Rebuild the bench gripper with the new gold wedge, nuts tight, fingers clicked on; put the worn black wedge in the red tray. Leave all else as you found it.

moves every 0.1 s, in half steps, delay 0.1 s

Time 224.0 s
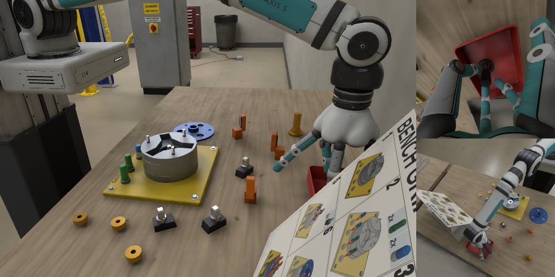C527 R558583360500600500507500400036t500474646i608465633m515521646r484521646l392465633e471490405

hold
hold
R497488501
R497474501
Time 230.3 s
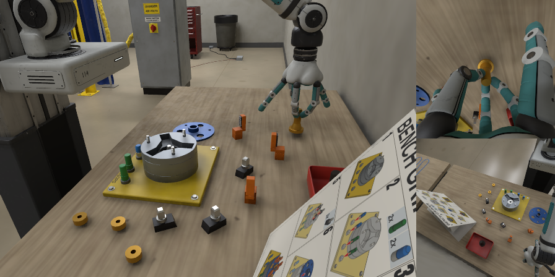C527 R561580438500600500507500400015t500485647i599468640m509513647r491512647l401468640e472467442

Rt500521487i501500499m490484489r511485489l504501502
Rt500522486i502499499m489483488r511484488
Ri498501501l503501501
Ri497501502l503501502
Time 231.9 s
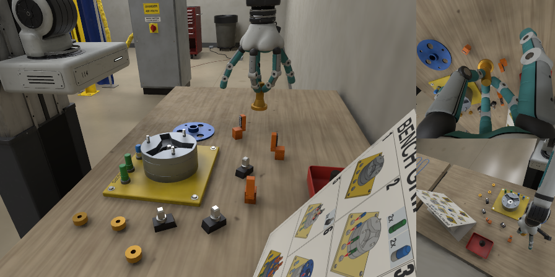C527 R525555419501600500508500400014t500486647i592471644m510513647r491512646l411471645e440433435

R404496453502500501500
R404496453
R404498453
R406498454
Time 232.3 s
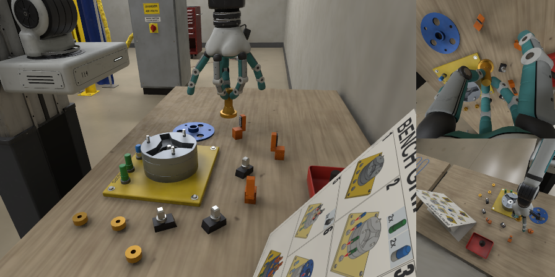C527 R506555410501600501508501400014t500486647i589472645m509513647r491512646l411471645e430428434

R406498454
R404498453
R408500454
R414506457
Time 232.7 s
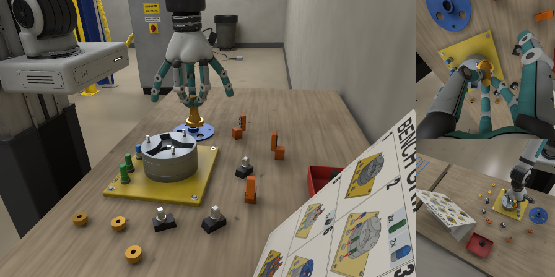C527 R483555399501600501508501400014t500486647i589472645m509513647r491512646l411471645e415423434

R436518467
R471532485498502499500
R494532498
R500518500
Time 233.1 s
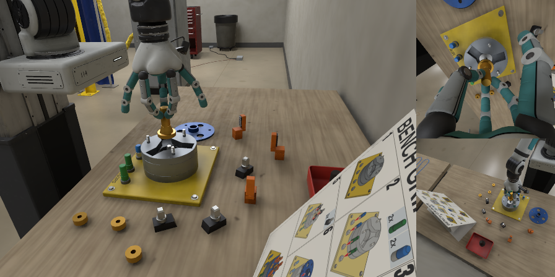C527 R472560393502600501507501400014t500486647i589472645m509513647r491512646l411471645e413423432

R498506499
hold
hold
hold
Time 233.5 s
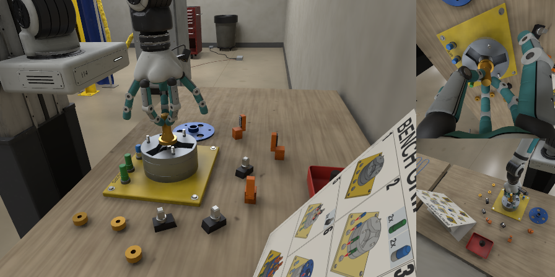C527 R472563393501600500507500400014t500486647i589472645m509513647r491512646l411471645e415424431

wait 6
R499500502m489482488r511485489
hold
hold
hold
R497504501
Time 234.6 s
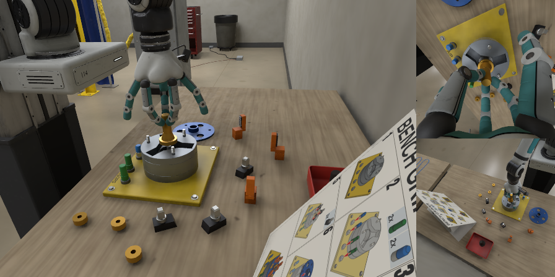C527 R472563393501600500507500400014t500486647i589472645m510513647r491512646l411471645e415424431

R497512501501500498500
R498514499
R498512499
R498512499
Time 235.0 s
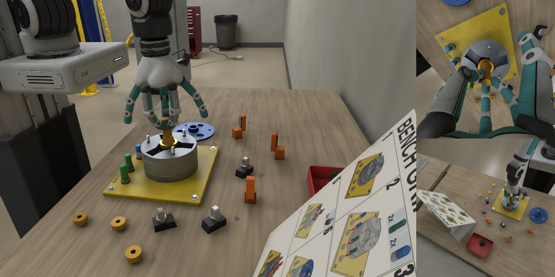C527 R472566394502600501507500400014t500486647i589472645m510513647r491512646l411471645e417425429

R498512499
R498506499
hold
R497498501
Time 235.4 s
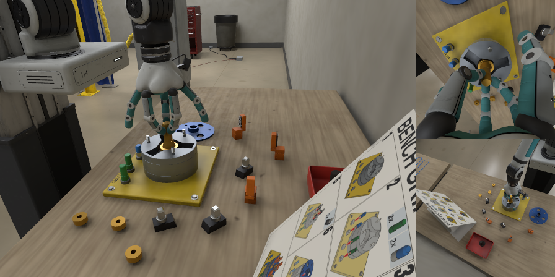C527 R472568394502600501507500400014t500486647i589472645m510513647r491512646l411471645e419425428

hold
R498500499
R498506499
R498512499
R498514499
R498510499
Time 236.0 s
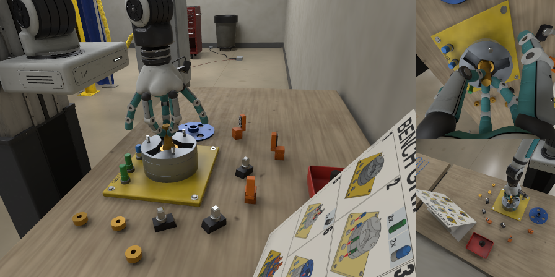C527 R472570394502600501507500400014t500486647i589472645m510513647r491512646l411471645e420426427

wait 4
R498502499t501516490m492486491r508489492
Rt500506497m497495497r503496497
Rt500499500m500501500r500501500
Rr500501500
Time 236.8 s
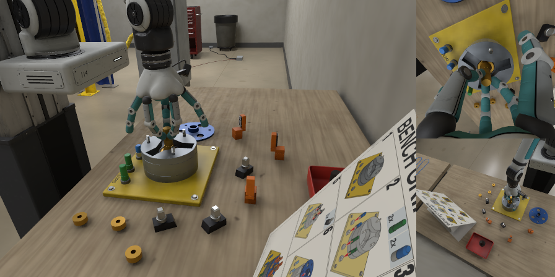C527 R472571394502600500507500400016t500484647i589472645m510514647r491513646l411471645e421426427

Rt500499500m500501500r500501500
Rm501500500r499501500
Rt500498500m502502500r498502500
Rt500493499i508497496m504505499r496505500l492497496
Rt500489499i516495491m505507499r495507500l487496493
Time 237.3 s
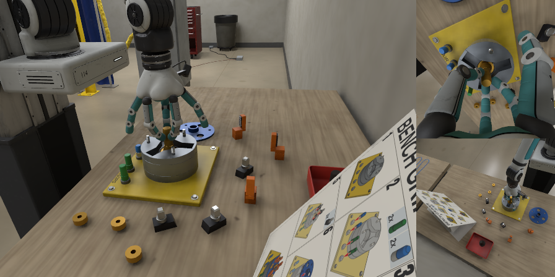C527 R472572394502600501507500400023t500481647i590471644m512516647r489515646l409471644e422426427

Rt500492500i516495491m504505500l487496492
Rt500497500i514495490l487496491
Ri510496492l489496491
Ri504498496l491497493
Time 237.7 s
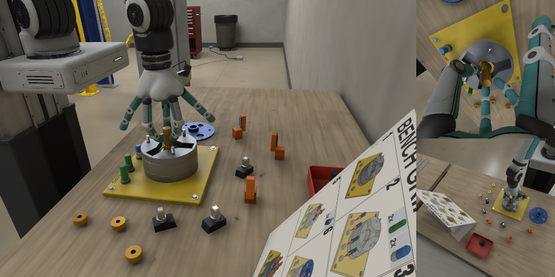C527 R472572394502600501507500400036t500474646i608465634m516521646r485521647l393465634e422426427

Ri504499497
Ri504499496l497499498
hold
hold
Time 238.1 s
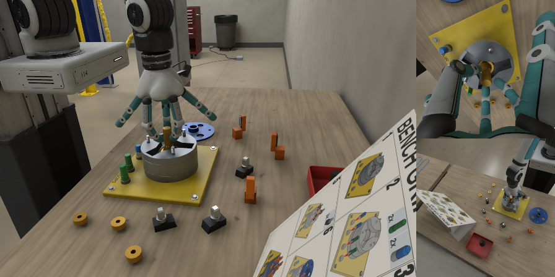C527 R472572394502600500507500400036t500474646i611464631m516521647r485521647l388463630e422426427

R497488501l499500499
R497476501
R498462499500498500500l498499498
R501454492500494500500
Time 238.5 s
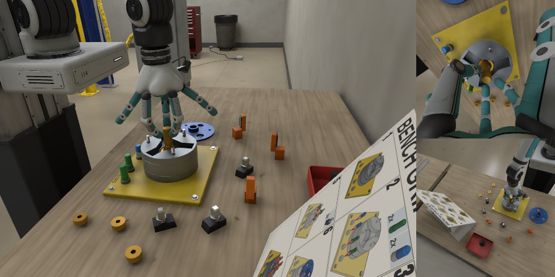C527 R472567394502600500507500400036t500474646i613463629m516521647r485521647l389464631e418425429

R519464462500480500500
R537478431499466502500l499500499
R548492413499460502500
R550498408500458500500
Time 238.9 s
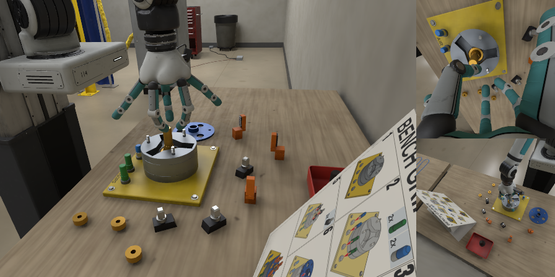C527 R479562381502600501529500404036t500474646i613463629m516521647r485521647l388464630e421427424

R550500408498456499500
R549500410497458501500l498499498
R548508413497458501500
R546522417498458499500
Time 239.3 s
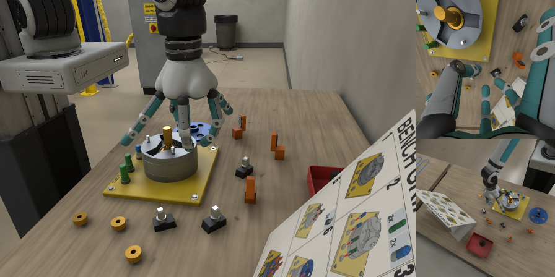C527 R490562363501600501556500417036t500474646i613463629m516521647r485521647l388464630e429433415

R538546429498458499500l499500499
R529568445498458499500
R517572466498462499500
R506564485498470499500
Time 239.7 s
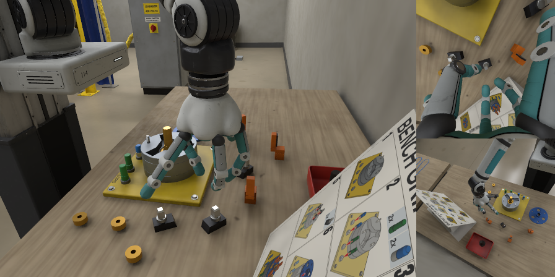C527 R498576347500600501581501442036t500474646i613463629m516521647r485521647l387463629e441448401

R501538498498482499500
R499514502
R497504501
hold
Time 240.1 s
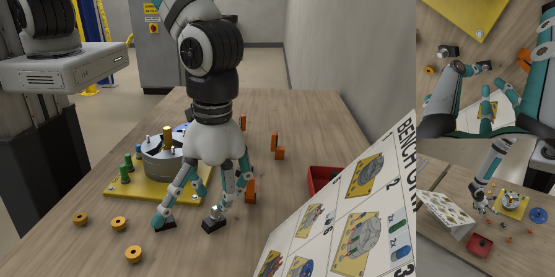C527 R498582347500600500586500449036t500474646i613463629m516521647r485521647l387463629e443451399

hold
R499498502
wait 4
R499514502
R499530502
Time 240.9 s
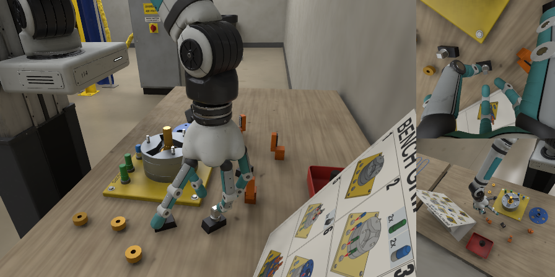C527 R499582347500600500586500449036t500474646i613463629m516521647r485521647l387463629e444452399

R499532502
R497524501
R497514501
R497508501
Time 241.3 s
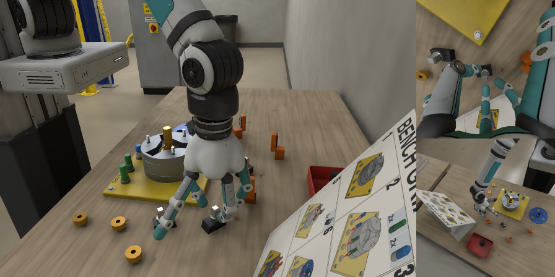C527 R499589347500600500586500449036t500474646i613463629m516521647r485521647l387463629e445455397

hold
R499500502
hold
hold
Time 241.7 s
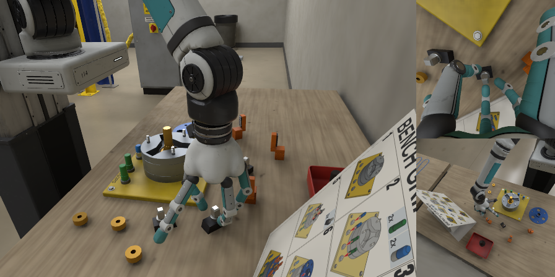C527 R499590347500600500586500449036t500474646i613463629m516521647r485521647l387463629e446455397

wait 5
Rt500503500m498498500r502497500
Rt500505500m497496500r503496500
Rm497496500r503496500
Rt500505500m497496500r503496500
Rt500505500m497496500r503496500
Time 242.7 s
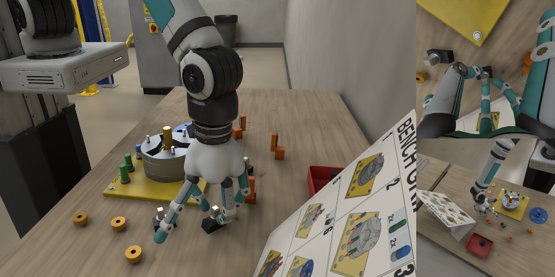C527 R499590347500600500586500449027t500479646i613463629m513518647r488518647l387463629e446455397

Rm497496500r503495500
Rt500505500m497496500r503495500
Rt500505500m497496500r503495500
Rt500505500m497496500r503495500
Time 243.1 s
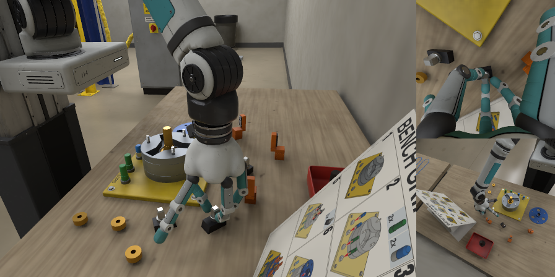C527 R499590347500600500586500449014t500485647i613463629m510513647r491512647l387463629e446455397

Rt500505500m496495500r504495500
Rt500499500m496495500r501499499
Rt500501499m498498499r502498498
R497498501t500508496i498501502m496495496r505492495l502501502
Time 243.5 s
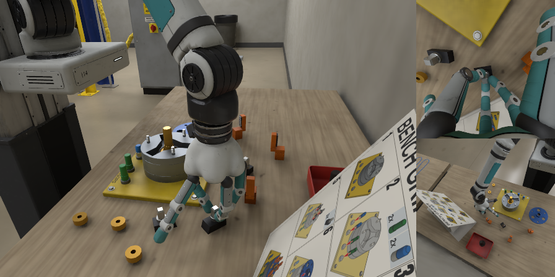C527 R499590347500600500586500449010t500486647i613463629m507510648r492511648l387463629e446455397

Rt500515492i495502505m493492493r509488493l506502505
Ri494502505
Ri494502505l506502505
Ri494502505r508488492l506502505
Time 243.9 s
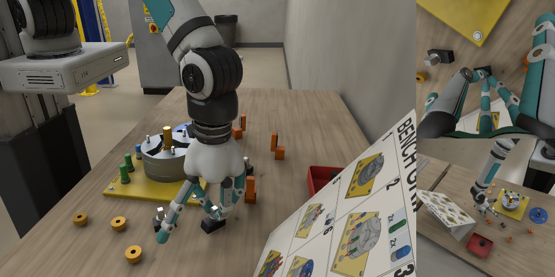C527 R499590347500600500586500449008t500488647i608465633m507509647r493510648l392465633e446455397

R499498502i494502505l506502505
R499496502i494502504l506502504
Ri494502504l506502504
R497490501i493502504l507502504
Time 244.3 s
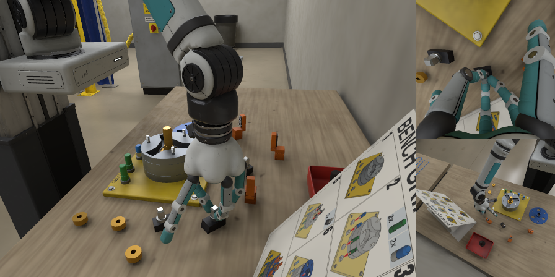C527 R499590347500600500586500449007t500488647i601468639m507508646r493510648l399468639e446455397

R497482501t500513492i493502504l507502504
R497472501i493502504r508487491l507502504
R499464502i494502503l507502503
R499468502t500515491m492491493r509486490
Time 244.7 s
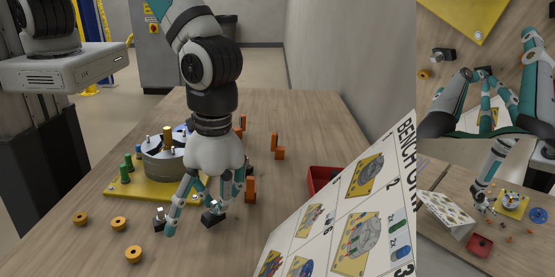C527 R499584347500600500586500449007t500488647i592470644m507508646r493510648l408470644e444452398

Rt500517490i497501501m491490492r510485489
Rt500517489r510484488l501500501
hold
hold
R497460503497512501500m491490492
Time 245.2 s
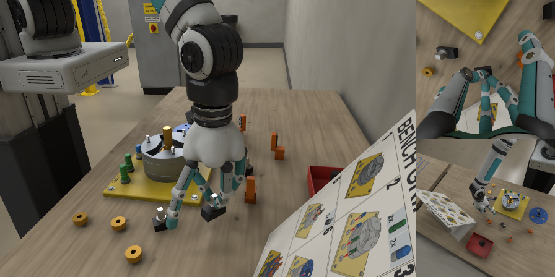C527 R499583347500600500586500449007t500488646i589471645m507508646r493510648l410471645e443451399

R495424507495524502500
R494404517493528502500
R489404528495530502500
R485410546493532502500
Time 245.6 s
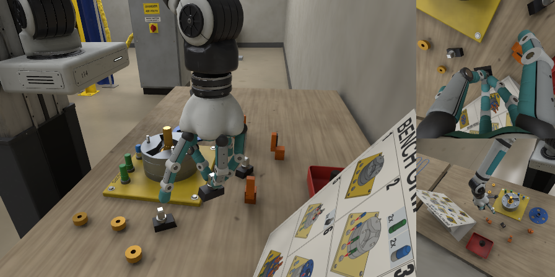C527 R498567350499600496575498434007t500489646i589471645m507508646r493510647l411471645e437441408

R478422562493534502500
R472446579493534502500
R467470592494532500500
R465486598494532500500
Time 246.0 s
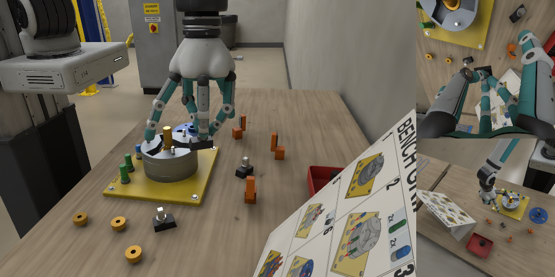C527 R494553362497600492558495419007t500489646i589471645m507508646r493510647l411471645e429432418

R465496598494534500500
R466504596494534500500
R468514590494532500500
R477544562496524500500m490491492r510483488
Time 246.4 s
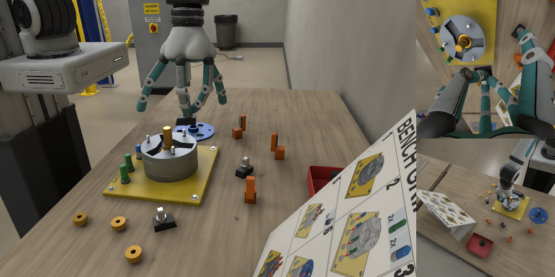C527 R485552386495599486533489406007t500489646i589471645m506508646r493510647l411471645e419425432

R489572528498516499500
R497568507500510500500
R498548499
R496524499
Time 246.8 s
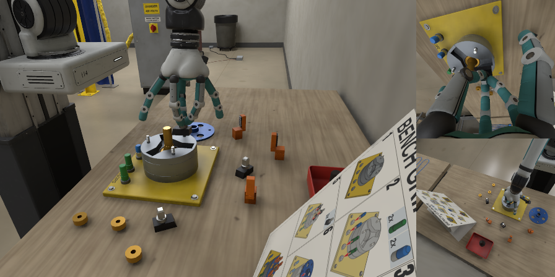C527 R483566392492599485523487403006t500489646i589471645m506508646r492510648l411471645e428428430

R496510499
hold
R498500499
hold
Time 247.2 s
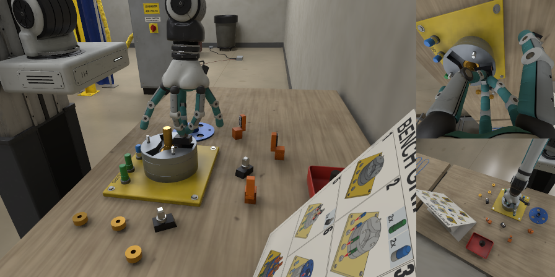C527 R483569392493599485523487403006t500489646i589471645m506508646r492510648l411471645e429429429

Rt499517490m491492493
hold
hold
hold
hold
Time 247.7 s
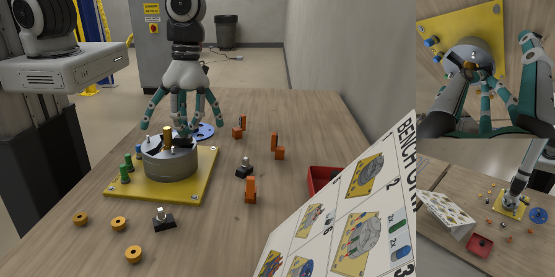C527 R483569392493599485523487403007t500489647i589471645m506508646r492510648l411471645e429429429

hold
R498498499t499517489
hold
Rt499517489r511483487
Rt499517489
Rt499517489
R498500499t499516489r511482487
R498504499499496502500t499516489
R500508500498494506500t499516490
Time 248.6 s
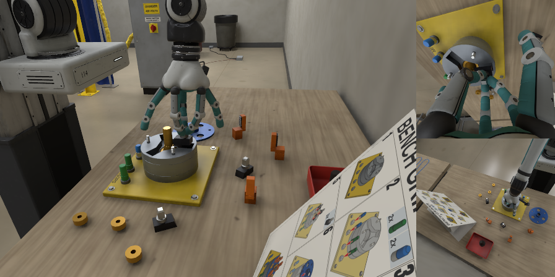C527 R483570392492599485524487404007t500489646i589471645m506508646r492510648l411471645e429429429

R500508500t499516490m492493494r512482487
R499506502t499516490
R499500504t498516490
R498498506502500501500t498516490
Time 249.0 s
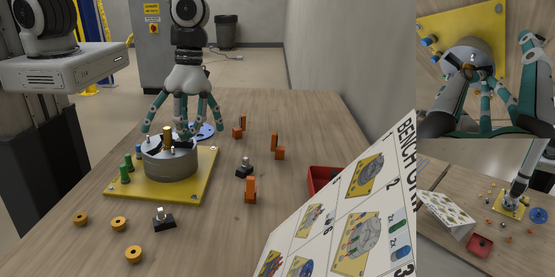C527 R483571392491598484526487404007t500489646i589471645m506508646r492510648l411471645e431430428

R497500501511500498500t498516490
R496502494519500496500t498516490
R497502490519500496500t498516490r512483487
R498504493514500497500t498516490r512482486
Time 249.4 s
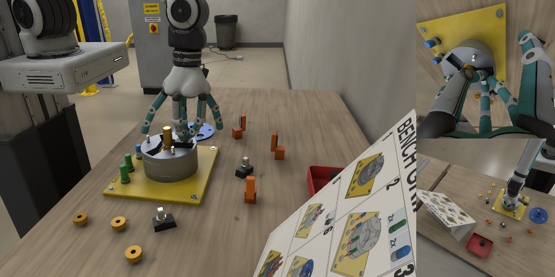C527 R483572392492600495526497403007t500489646i589471645m506508646r492510648l411471645e431431426

Rt498516490
Rt498516490
R498496499501500498500t498516490r513482486
Rt498516490
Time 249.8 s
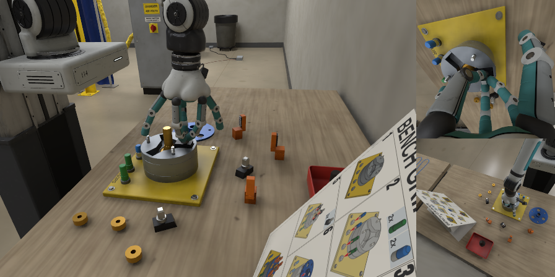C527 R483573392493600498526499403007t500489646i589471645m506508646r492510647l411471645e431431424

R498498499t498516490
Rt498516490
R498504499t498516490
R499508497t498516490
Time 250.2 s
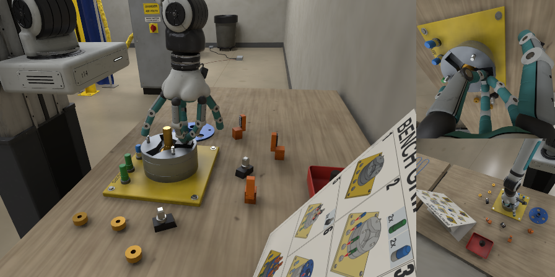C527 R483573392494600498526500403007t500489646i589471645m506508646r492510647l411471645e431431424

R499508497t498516490m493493495
R501508498t498516490
Rt498516490
Rt498516489r513481485
